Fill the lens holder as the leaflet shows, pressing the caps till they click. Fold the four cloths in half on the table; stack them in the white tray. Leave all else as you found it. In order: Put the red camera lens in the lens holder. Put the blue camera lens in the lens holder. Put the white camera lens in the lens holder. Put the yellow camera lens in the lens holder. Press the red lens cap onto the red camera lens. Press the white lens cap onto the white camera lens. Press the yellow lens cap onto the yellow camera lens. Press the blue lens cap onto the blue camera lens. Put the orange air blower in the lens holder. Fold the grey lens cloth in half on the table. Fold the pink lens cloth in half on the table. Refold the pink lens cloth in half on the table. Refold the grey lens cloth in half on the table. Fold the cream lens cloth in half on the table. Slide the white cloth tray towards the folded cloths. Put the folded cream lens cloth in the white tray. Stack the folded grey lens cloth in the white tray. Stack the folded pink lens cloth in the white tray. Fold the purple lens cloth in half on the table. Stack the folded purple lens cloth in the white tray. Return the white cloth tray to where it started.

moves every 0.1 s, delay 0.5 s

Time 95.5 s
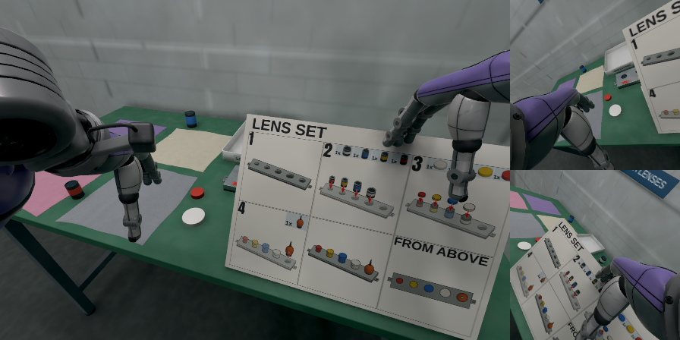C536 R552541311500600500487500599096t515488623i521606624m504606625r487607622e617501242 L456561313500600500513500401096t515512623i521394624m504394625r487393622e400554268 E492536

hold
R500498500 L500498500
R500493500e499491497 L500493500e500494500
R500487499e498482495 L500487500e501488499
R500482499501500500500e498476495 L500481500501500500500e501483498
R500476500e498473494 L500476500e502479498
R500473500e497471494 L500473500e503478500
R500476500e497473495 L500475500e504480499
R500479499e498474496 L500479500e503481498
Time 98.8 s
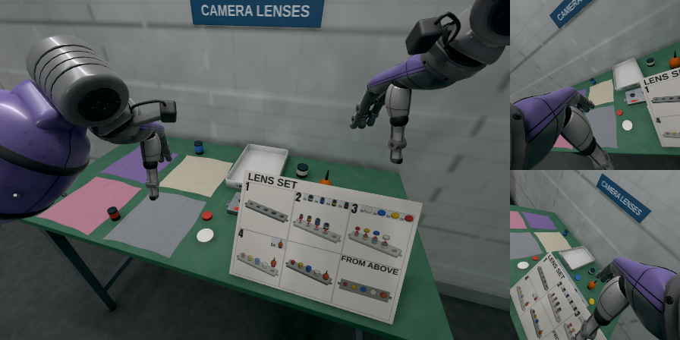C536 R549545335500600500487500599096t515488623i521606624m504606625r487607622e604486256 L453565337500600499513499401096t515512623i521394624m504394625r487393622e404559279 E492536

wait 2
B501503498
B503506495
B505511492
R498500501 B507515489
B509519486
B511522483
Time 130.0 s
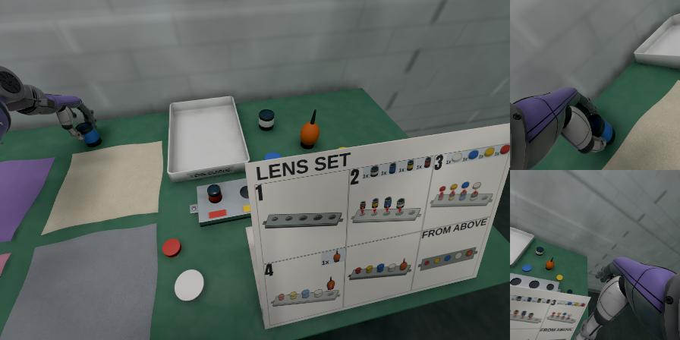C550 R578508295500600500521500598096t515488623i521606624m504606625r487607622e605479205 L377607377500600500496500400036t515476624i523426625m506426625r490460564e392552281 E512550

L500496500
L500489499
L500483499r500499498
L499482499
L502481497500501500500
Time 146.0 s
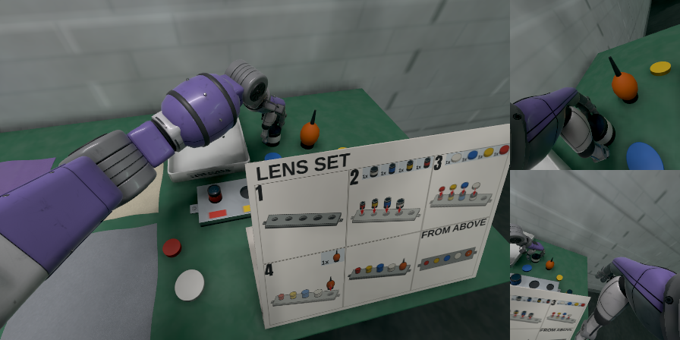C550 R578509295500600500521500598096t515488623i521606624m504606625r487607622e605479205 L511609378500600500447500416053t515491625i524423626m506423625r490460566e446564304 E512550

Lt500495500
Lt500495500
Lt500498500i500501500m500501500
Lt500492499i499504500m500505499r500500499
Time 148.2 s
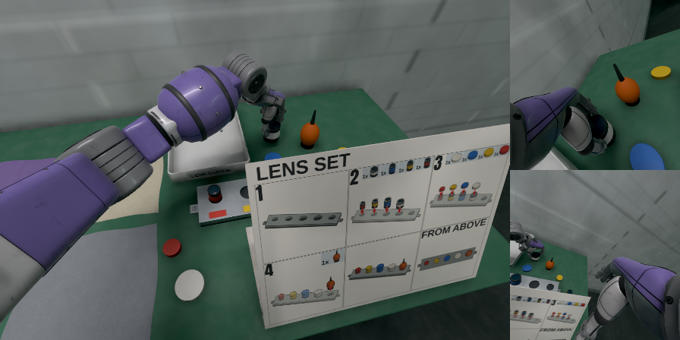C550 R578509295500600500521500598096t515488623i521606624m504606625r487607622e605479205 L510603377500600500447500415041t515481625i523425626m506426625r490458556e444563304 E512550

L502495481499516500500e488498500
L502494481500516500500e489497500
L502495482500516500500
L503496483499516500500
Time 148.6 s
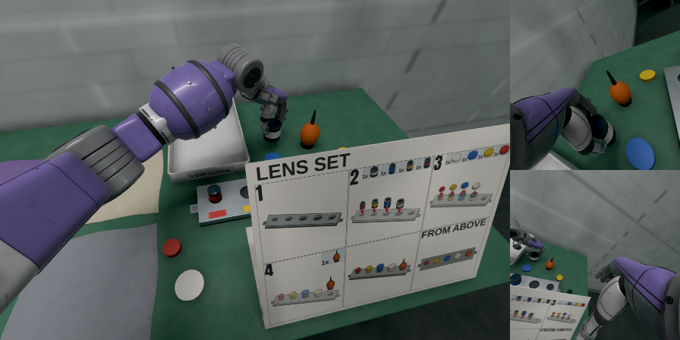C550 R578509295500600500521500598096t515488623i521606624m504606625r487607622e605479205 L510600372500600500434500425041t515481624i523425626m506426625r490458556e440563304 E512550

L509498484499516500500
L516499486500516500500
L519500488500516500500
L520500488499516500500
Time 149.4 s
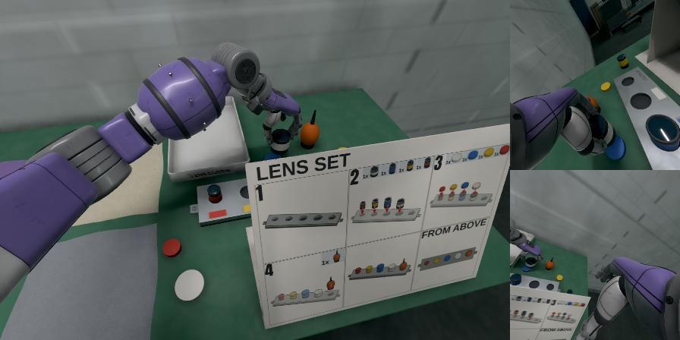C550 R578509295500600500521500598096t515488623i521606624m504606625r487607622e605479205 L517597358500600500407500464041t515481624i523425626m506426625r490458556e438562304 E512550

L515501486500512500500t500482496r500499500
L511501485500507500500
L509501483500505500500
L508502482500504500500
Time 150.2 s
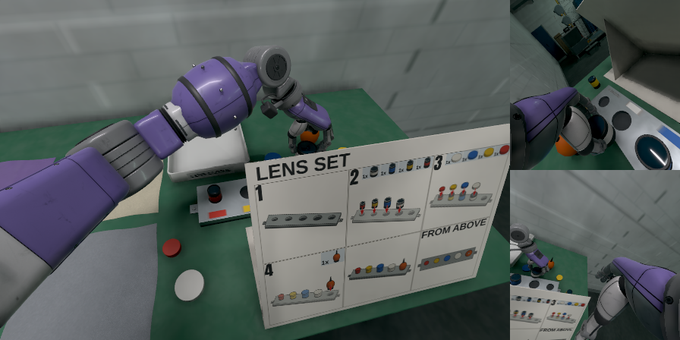C550 R578509295500600500521500598096t515488623i521606624m504606625r487607622e605479205 L530598346500600500400500500041t514481624i523425626m506426625r490457556e449562305 E512550

L502507494
L501507495
hold
hold
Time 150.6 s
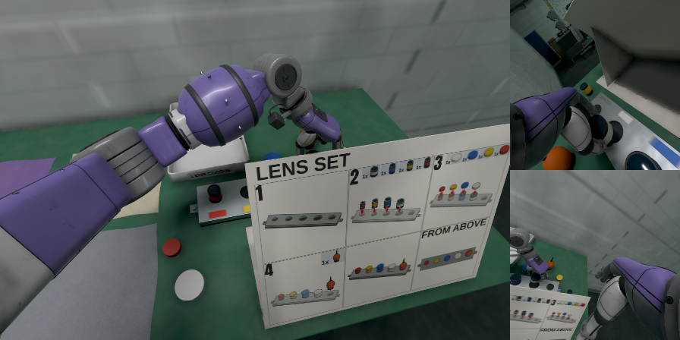C550 R578509295500600500521500598096t515488623i521606624m504606625r487607622e605479205 L534599339500600500400500505041t514481624i523425626m506426625r490457556e450564304 E512550

hold
hold
L500500500
L500500500501500500500
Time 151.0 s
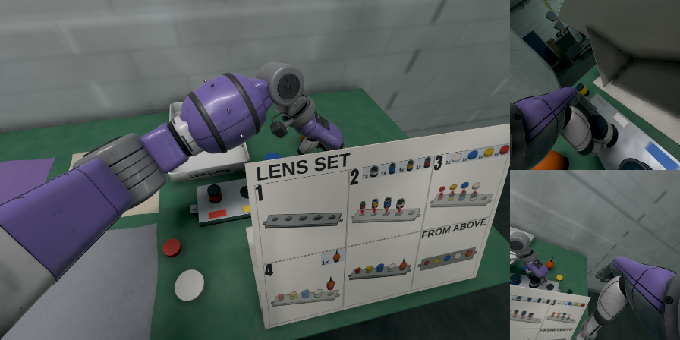C550 R578509295500600500521500598096t515488623i521606624m504606625r487607622e605479205 L535601337500600499400500506041t514481624i523425626m506426625r490457556e450565303 E512550

hold
hold
L501502499
L502504498
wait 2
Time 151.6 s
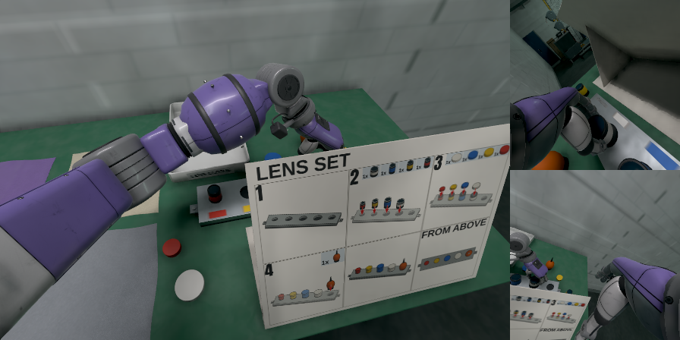C550 R578509295500600500521500598096t515488623i521606624m504606625r487607622e605479205 L535601338500600500400500506041t514481624i523425626m506426625r490457556e450565303 E512550

hold
hold
hold
hold
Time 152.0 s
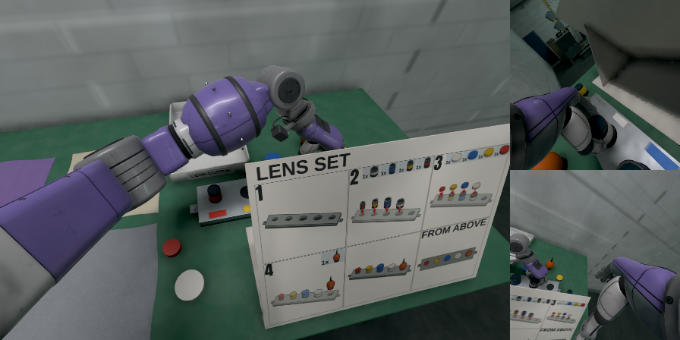C550 R578509295500600500521500598096t515488623i521606624m504606625r487607622e605479205 L535603337500600500400500506041t514481624i523425626m506426625r490457556e450566303 E512550

hold
L500502500
L500505500
L500506500
L500505500t502482496
L500505500
L501505500
L501506500
L500505500
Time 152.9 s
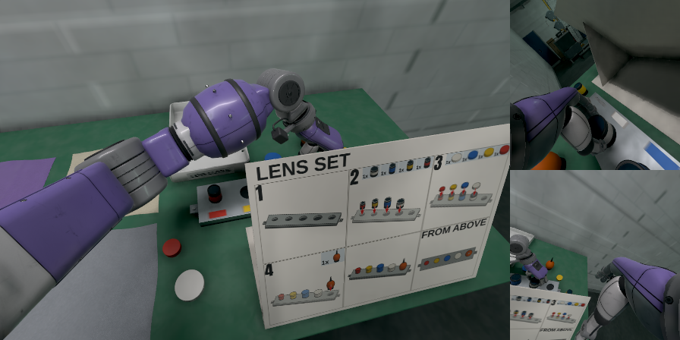C550 R578509295500600500521500598096t515488623i521606624m504606625r487607622e605479205 L535604337500600500400500506041t514481624i523425626m506426625r490457556e450567302 E512550

L500503500
hold
hold
hold
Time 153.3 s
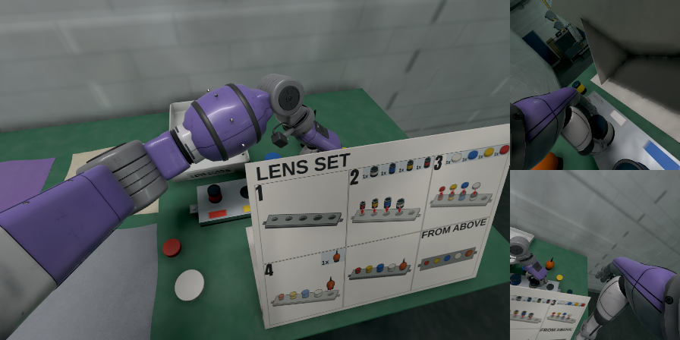C550 R578509295500600500521500598096t515488623i521606624m504606625r487607622e605479205 L535607337500600500400500506041t515481624i523425626m506426625r490457556e450568302 E512550

hold
L500503500t501491499i500504499m500505499
Lt500501500i500501500m500501500
Li500499500m500499500
Lt500501500i500498500m500498500
Lt500501500i500497500m500497500
Lt500502500i500497500m500497500
Lt500507500i500493500m500493500r500501504
Lt500506500r500501505
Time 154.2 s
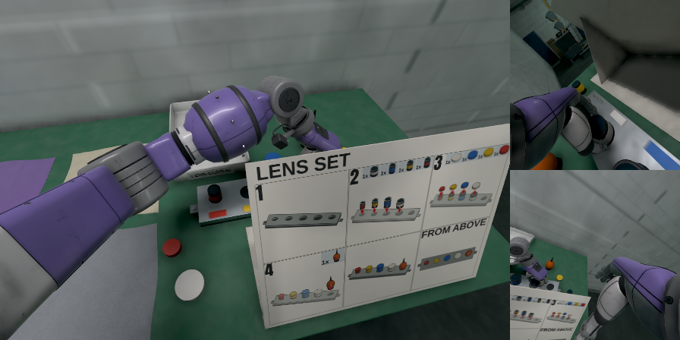C550 R578509295500600500521500598096t515488623i521606624m504606625r487607622e605479205 L536607337500600500400500506043t515483624i523425625m506426625r490457556e451568302 E512550

Lr500501505
Lt501501500r500501505
L500495500r500501505e497496503
L500487500r500501504e497492505
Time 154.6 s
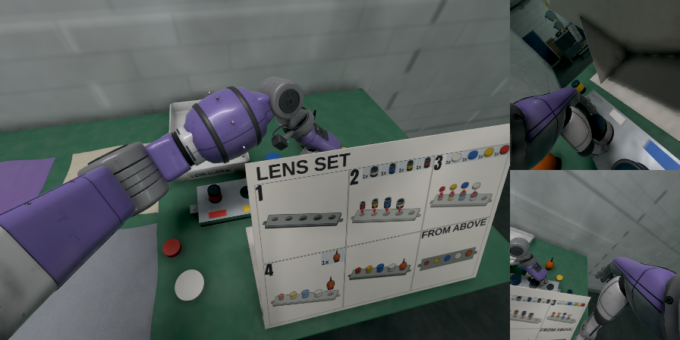C550 R578509295500600500521500598096t515488623i521606624m504606625r487607622e605479205 L535608337500600500400500506050t514486624i523421625m506421625r490457556e451568302 E512550

L499481500
L499479500
L498480503500499500500
L496481509499497500500
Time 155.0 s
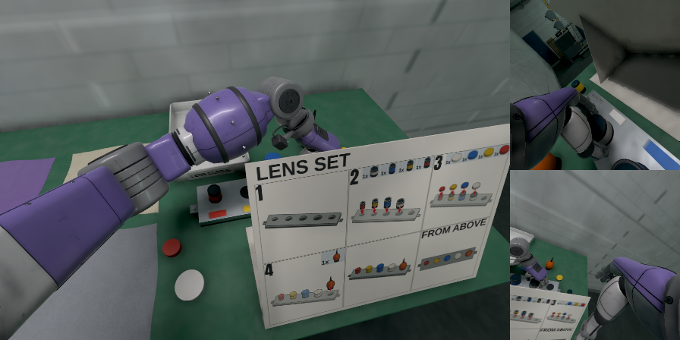C550 R578509295500600500521500598096t515488623i521606624m504606625r487607622e605479205 L535608337500600500400500506058t515490624i523417625m506417625r490459562e450567302 E512550

L495483513499496500500
L495483513500495500500
L496487509
L498494504
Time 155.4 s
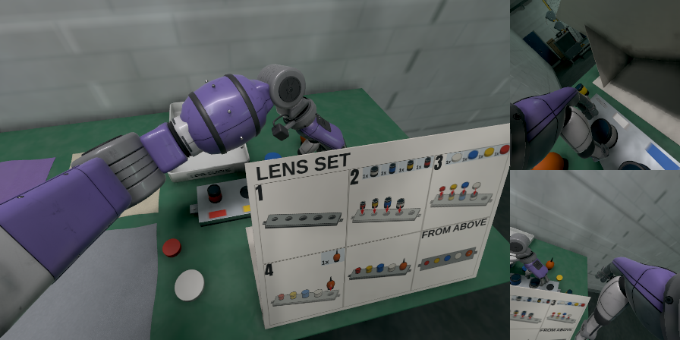C550 R578508295500600500521500598096t515488623i521606624m504606625r487607622e605479205 L535599337500600500400500506058t515490624i523417625m506417625r490459565e449563304 E512550

L500499501500499500500
hold
hold
R500497499 L500497500
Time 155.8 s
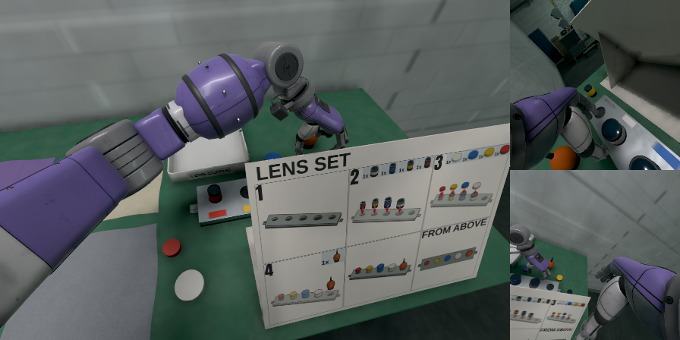C550 R578509295500600500521500598096t515488623i521606624m504606625r487607622e605479205 L533592342500600500400500500058t515490624i523417625m506417625r490459565e449560306 E512550

R500489498501500500500e498488496 L500488501501500500500e506496495
R499479498e496476494 L500478501e510489491
R499473498e495470494 L501473500e511482490
R500476500e495472496 L500477500e510482490
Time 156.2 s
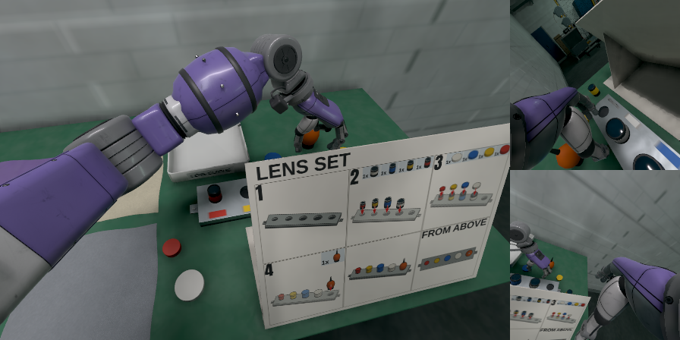C550 R578509295500600500521500598096t515488623i521606624m504606625r487607622e605479205 L533591343500600500400500499058t515490624i523417625m506417625r490459565e449560306 E512550

R501481501e496473497 L500482500e509483489
R501491502e498479499 Le509488488
R501500503499500500500 L500502499499500500500
hold
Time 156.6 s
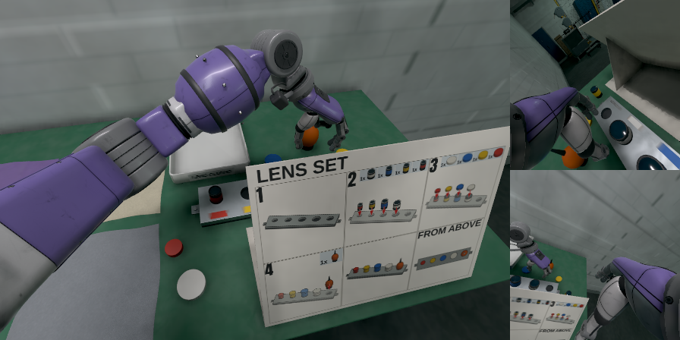C550 R578507296500600501521499598096t515488623i521606624m504606625r487607622e604477205 L533590345500600501400500499058t515490624i523417625m506417625r490459565e453561305 E512550

R500501501
L500497500
hold
hold
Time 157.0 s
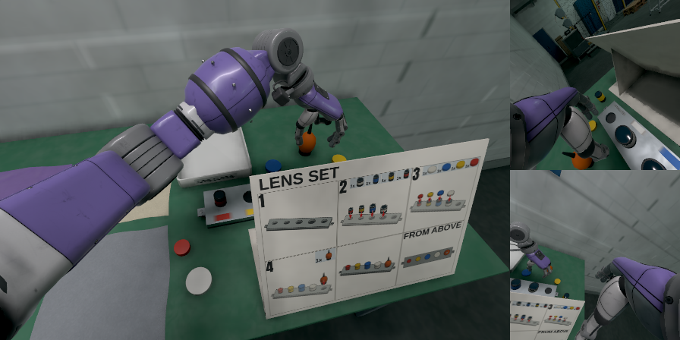C550 R580511301500600500521500598096t515488623i521606624m504606625r487607622e603477209 L534594349500600500400500499058t515490624i523417625m506417625r490459565e457565305 E512550

Le492489506
Le485479511
L499499501500500500500e483474513
Le485474512
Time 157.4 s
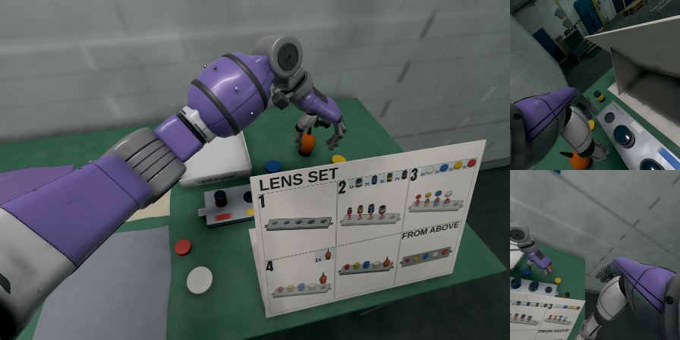C550 R579511301500600500521500598096t515488623i521606624m504606625r487607622e603477209 L534593349500600500400500499058t515490624i523417625m506417625r490459565e457565305 E512550

Le488473510
L500499500e491472508
Le493471507
Le495471507
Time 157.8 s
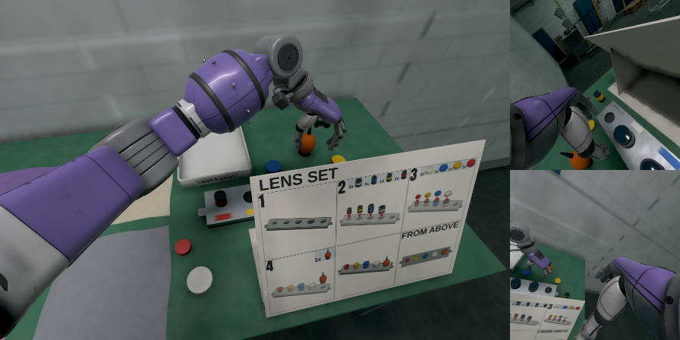C550 R579511301500600500521500598096t515488623i521606624m504606625r487607622e603477209 L534594349500600500400500499058t515490624i523417625m506417625r490459565e452558309 E512550

Le497472506
Le500472504
Le502471503
Le504472502
